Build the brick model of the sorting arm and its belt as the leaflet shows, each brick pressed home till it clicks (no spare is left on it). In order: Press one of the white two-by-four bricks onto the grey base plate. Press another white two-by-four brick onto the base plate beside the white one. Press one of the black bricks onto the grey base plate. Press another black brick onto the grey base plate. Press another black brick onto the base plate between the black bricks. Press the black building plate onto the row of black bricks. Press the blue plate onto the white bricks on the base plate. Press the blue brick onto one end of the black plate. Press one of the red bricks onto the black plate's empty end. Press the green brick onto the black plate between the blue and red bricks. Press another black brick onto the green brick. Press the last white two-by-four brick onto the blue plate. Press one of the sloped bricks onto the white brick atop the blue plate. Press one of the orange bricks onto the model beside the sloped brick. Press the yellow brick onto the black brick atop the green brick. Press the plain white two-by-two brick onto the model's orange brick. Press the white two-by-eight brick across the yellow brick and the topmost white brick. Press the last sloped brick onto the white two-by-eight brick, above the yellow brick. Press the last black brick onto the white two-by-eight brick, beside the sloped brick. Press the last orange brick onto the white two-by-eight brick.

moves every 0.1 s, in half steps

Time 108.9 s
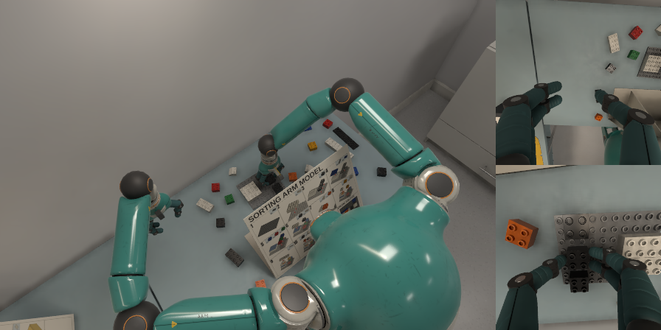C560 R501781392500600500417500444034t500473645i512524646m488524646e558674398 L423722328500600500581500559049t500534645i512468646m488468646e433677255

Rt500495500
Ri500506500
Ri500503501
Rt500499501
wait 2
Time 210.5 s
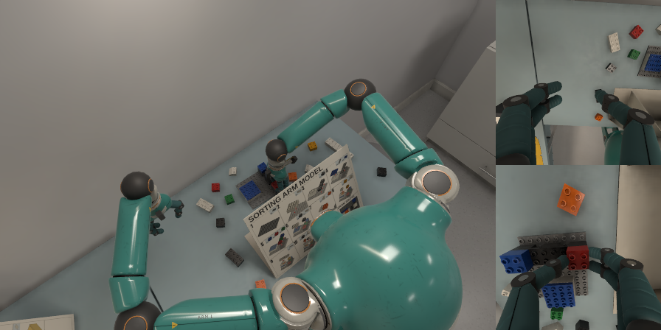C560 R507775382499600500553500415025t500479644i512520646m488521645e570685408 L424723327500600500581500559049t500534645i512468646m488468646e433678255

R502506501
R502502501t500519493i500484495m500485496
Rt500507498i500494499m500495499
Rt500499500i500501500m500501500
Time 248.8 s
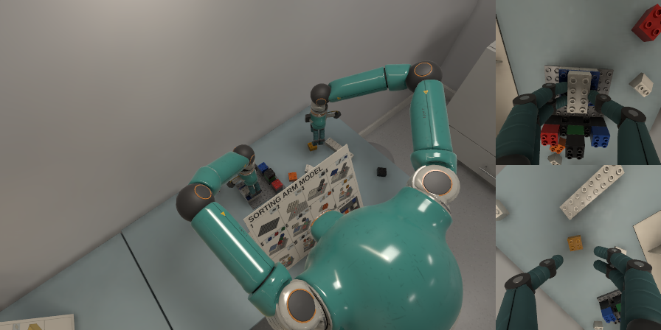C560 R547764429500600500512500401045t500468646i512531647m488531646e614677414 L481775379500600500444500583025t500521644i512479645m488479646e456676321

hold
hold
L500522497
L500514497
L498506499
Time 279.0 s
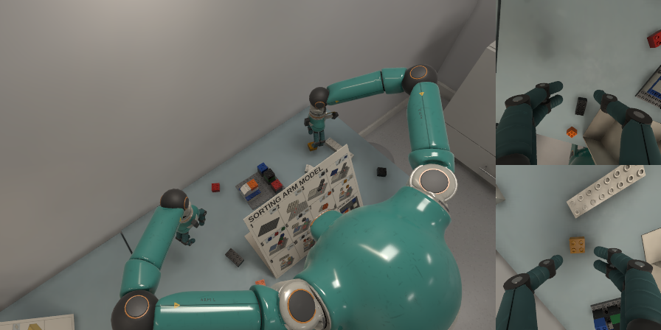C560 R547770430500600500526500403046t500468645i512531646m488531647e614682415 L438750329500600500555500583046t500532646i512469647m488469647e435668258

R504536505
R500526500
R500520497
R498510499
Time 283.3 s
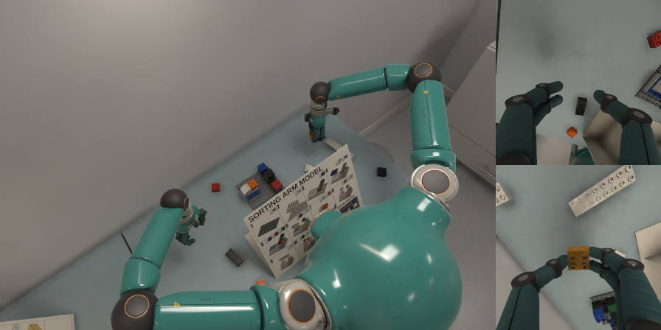C560 R546761429499600500526500404025t500479644i512521646m488521646e615677414 L438750329500600500555500583046t500532646i512469647m488469647e435667258

R450462463498490499500
R434484451500488500500
R430502443500486500500
R428502443500486500500
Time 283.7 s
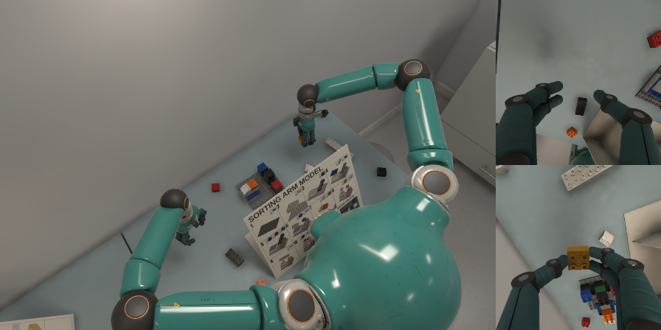C560 R533756419500600500535500406025t500479644i512521646m488521646e604676414 L438750329500600500555500583046t500532646i512469647m488469647e435668258

R430500443500486500500e429496495
R432498444500486500500
R433498443500486500500
R437500441500486500500
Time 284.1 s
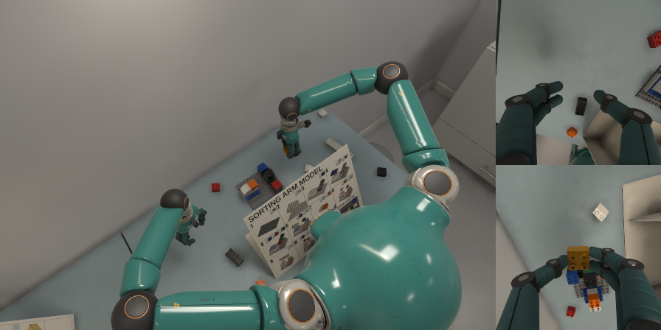C560 R518756407500600500545500410025t500479644i512521646m488521646e589675412 L438750329500600500555500583046t500532646i512469647m488469647e435668258

R436498442499486502500
R438498446499488502500
R445504454500490500500
R454512461502490501500
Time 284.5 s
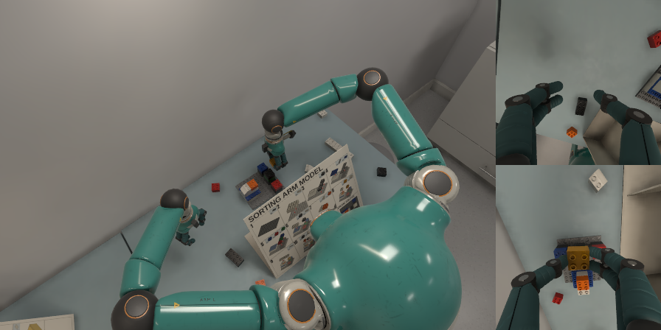C560 R505756395500600500553500415025t500479644i512521646m488521646e575677408 L438750329500600500555500583046t500532646i512469647m488469647e435668258

R472526477
R487534490499498502500
R496530499
R498520499
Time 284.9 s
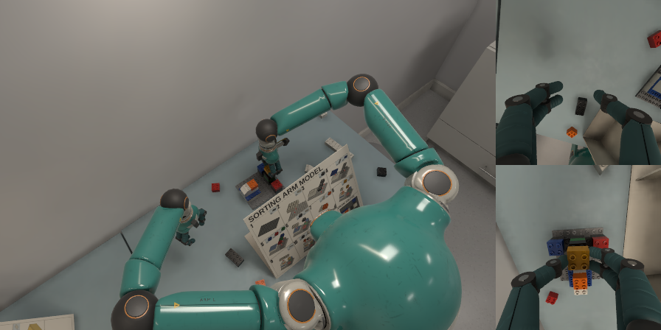C560 R501761392500600500555500416025t500479644i512521646m488521646e570680407 L438750329500600500555500583046t500532646i512469647m488469647e435668258

R500512500
R500506500t500524490i500479492
hold
R500502500
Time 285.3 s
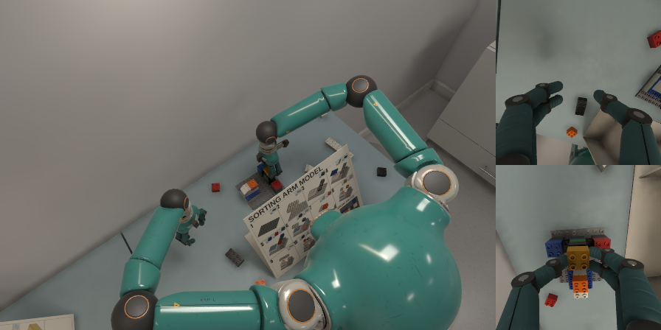C560 R501763392500600500555500416025t500479644i512521646m488521646e570681407 L438750329500600500555500583046t500532646i512469647m488469647e435668258

hold
hold
hold
R498502499500498500500
R498504499500496500500
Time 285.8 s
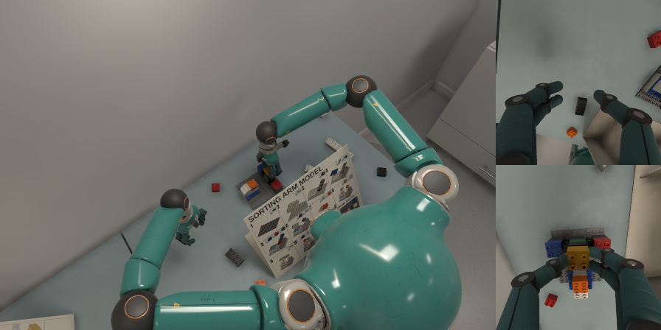C560 R501764392500600500555500417025t500478644i512521646m488520646e570682407 L438750329500600500555500583046t500532646i512469647m488469647e435668258

R498506499500496500500
hold
R500502500501498498500
hold
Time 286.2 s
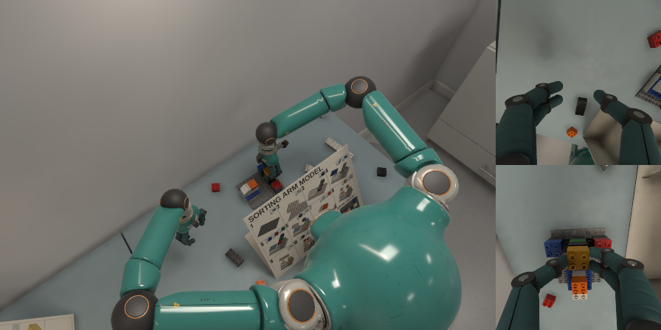C560 R500764392500600500557500418025t500478644i512521646m488520646e569682407 L438750329500600500555500583046t500532646i512469647m488469647e435668258

R499500502
hold
hold
R498500499
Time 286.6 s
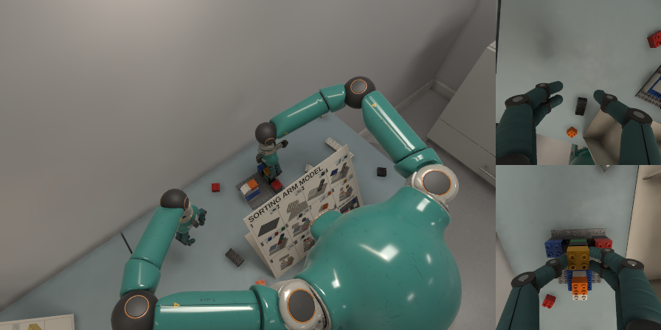C560 R500764392500600500557500418025t500478644i512521646m488520646e569682407 L438750329500600500555500583046t500532646i512469647m488469647e435668258

hold
hold
R500502500
R501502498
hold
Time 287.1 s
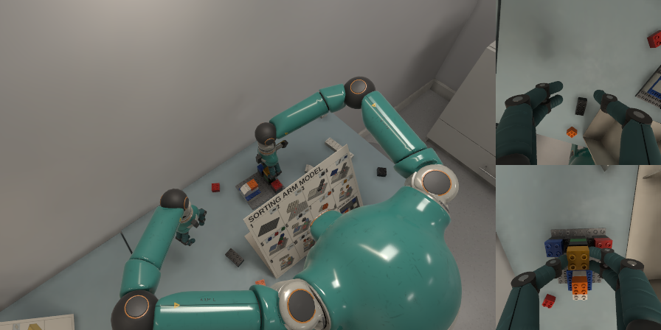C560 R500765392500600500557500418025t500478644i512521646m488520646e569682407 L438750329500600500555500583046t500532646i512469647m488469647e435668258

hold
R502504501
hold
R502506501
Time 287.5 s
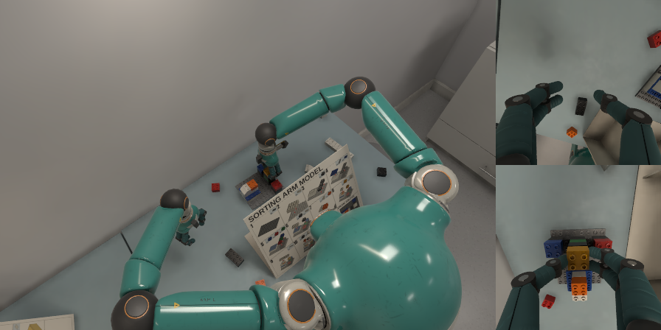C560 R500765392500600500557500418025t500478644i512521646m488520646e569682407 L438750329500600500555500583046t500532646i512469647m488469647e435668258

R503506500
R503508500
Re498498499
hold
hold
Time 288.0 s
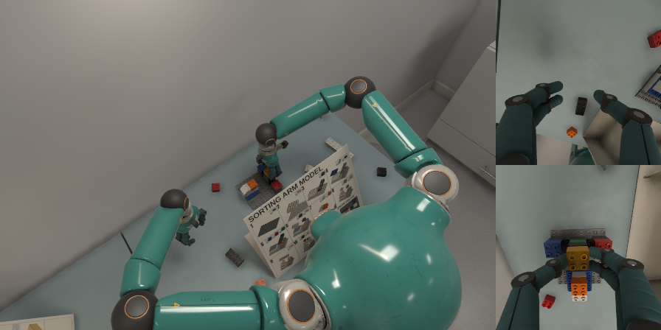C560 R500765392500600500557500418025t500478644i512521646m488520646e569682407 L438750329500600500555500583046t500532646i512469647m488469647e435668258

R502510501
R502514501
R502516501
R500516500
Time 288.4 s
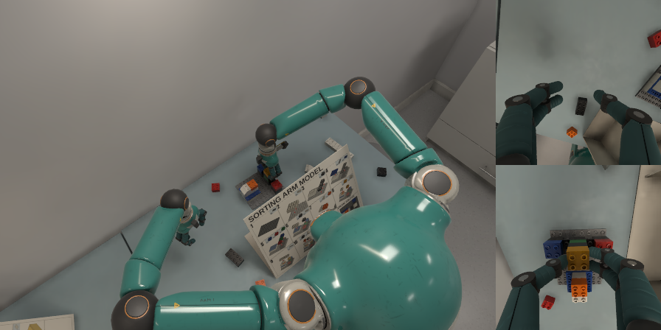C560 R500766392500600500557500418025t500478644i512521646m488520646e569682407 L438750329500600500555500583046t500532646i512469647m488469647e435668258

R500518500
R500520500
R501522498
R503524500t500526488i500481493m500479492
R502526501
hold
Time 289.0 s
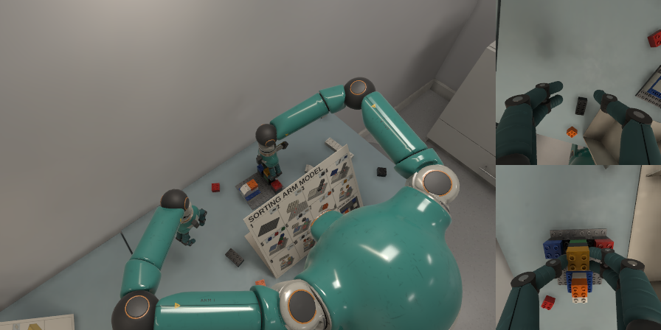C560 R500766392500600500557501418025t500479644i512521645m488520646e569683407 L438750329500600500555500583046t500532646i512469647m488469647e435668258

hold
R503516500
R503508500
R500504500
R500498500t500519493i500486496m500484495
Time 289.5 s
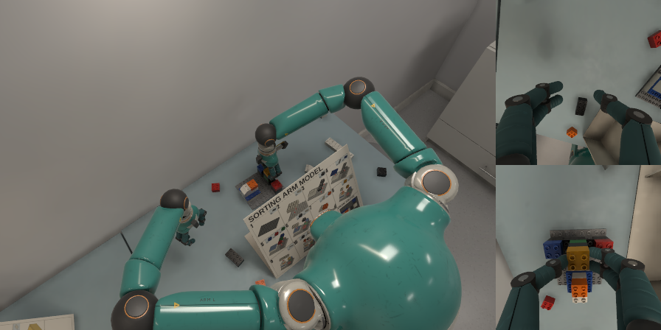C560 R500766392500600500557500418025t500479644i512521645m488521646e569683407 L438750329500600500555500583046t500532646i512469647m488469647e435668258

Rt500507498i500495499m500494499
Rt500499500i500501500m500501500
Rt500498500i500502500m500502500
R500500500t500497500i500503500m500503500
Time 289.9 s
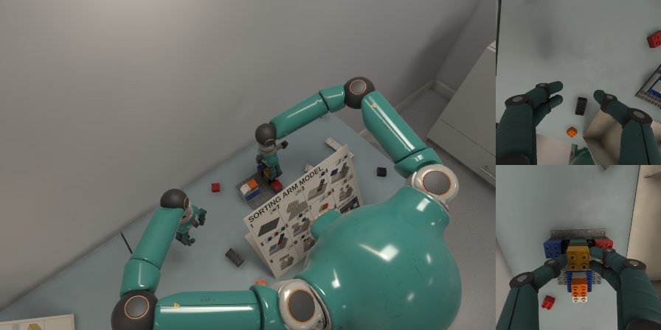C560 R500766392500600500557500418030t500476645i512523646m488523646e569682407 L438750329500600500555500583046t500532646i512469647m488469647e435668258

Rt500497500i500503500m500504500
Rt500493500i500506500m500507500
hold
Ri500505500m500505500
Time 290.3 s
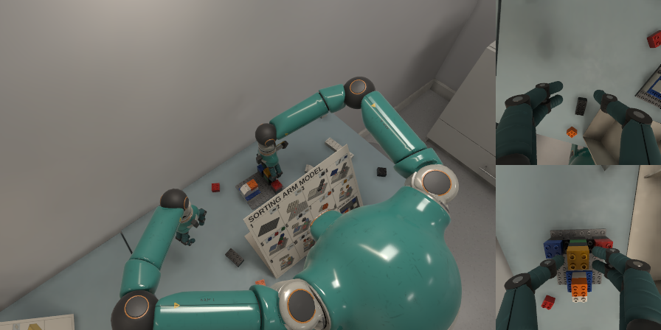C560 R500765392500600500557500418042t500469645i512529646m488529646e569682407 L438750329500600500555500583046t500532646i512469647m488469647e435668258

hold
Rt500499501i500502501
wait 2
R500486500
R502472501
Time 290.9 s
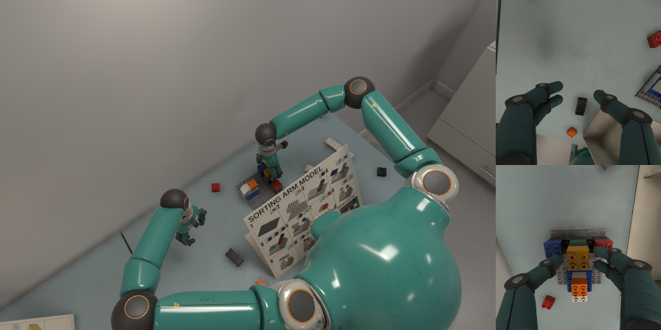C560 R500765392500600500557500418046t500468646i512531647m488531646e569682407 L438750329500600500555500583046t500532646i512469647m488469647e435668258

R509462512
R521464526
R537478548
R550494567
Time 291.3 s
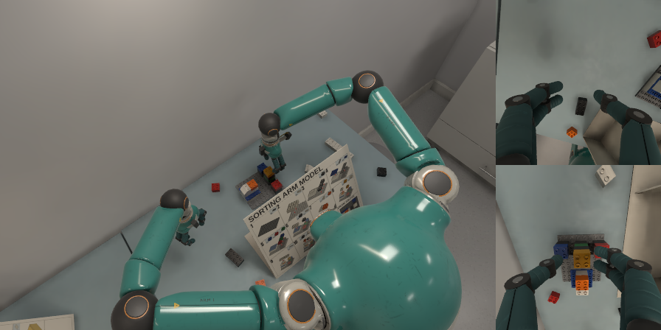C560 R505757397500600500557500418046t500468646i512531647m488531646e575678409 L438750329500600500555500583046t500532646i512469647m488469647e435668258

R555504574
R555504574500502500500
R555500574e556498512
R555500576
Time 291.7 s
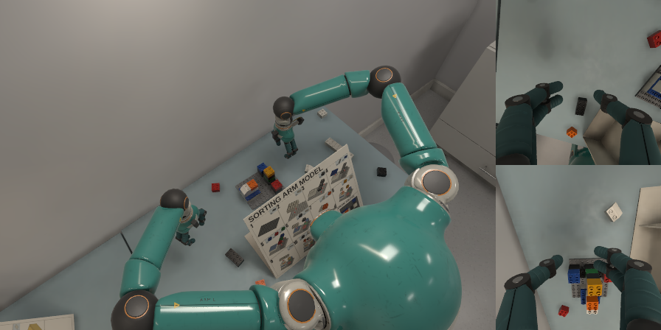C560 R517758414500600500557500418046t500468646i512531647m488531646e589679413 L438750329500600500555500583046t500532646i512469647m488469647e435667258

R554502575500502500500
R557508575
R555502574
R555500574
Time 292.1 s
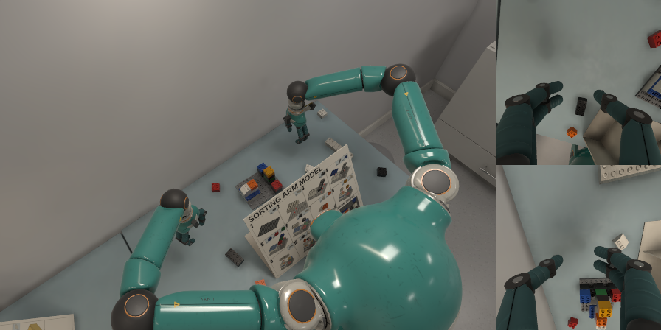C560 R527758428500600500556500417046t500468646i512531647m488531646e599680414 L438750329500600500555500583046t500532646i512469647m488469647e436667258

R556502572500502500500
R555504574
R553504572e524504501
R553502572
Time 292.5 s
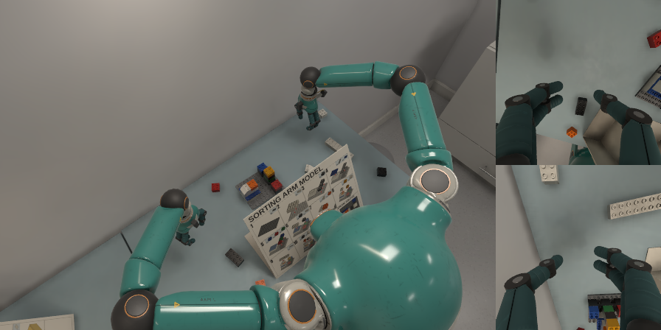C560 R541759446500600499555500417046t500468646i512531647m488531646e606682415 L438750329500600500555500583046t500532646i512469647m488469647e436667258

R555502571501502498500
R556504569
R555502571
R555502574502502501500
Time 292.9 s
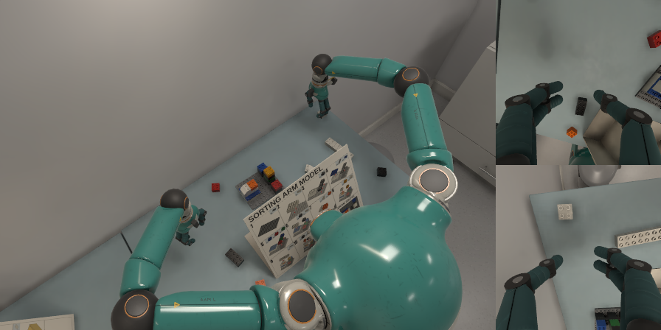C560 R551759459500600500555500416046t500468646i512531647m488531646e609684415 L438750329500600500555500583046t500532646i512469647m488469647e436667258

R552510571
R548520563
R530540540
R511554516
